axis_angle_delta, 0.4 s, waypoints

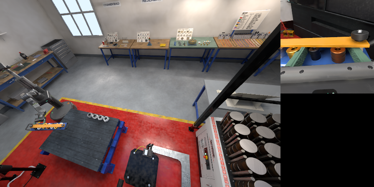R 982 37 167, 91 -40 -13, -36 -90 23, 97. Base. Camera 2392 900 1317, -53 35 -77, 66 75 -11

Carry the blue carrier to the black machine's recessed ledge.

position: 0.3 0.0 1.7; rotation: 0.59 -0.81 -0.05 7.6; gripper: 10.2
base: 0.0 0.0 0.0
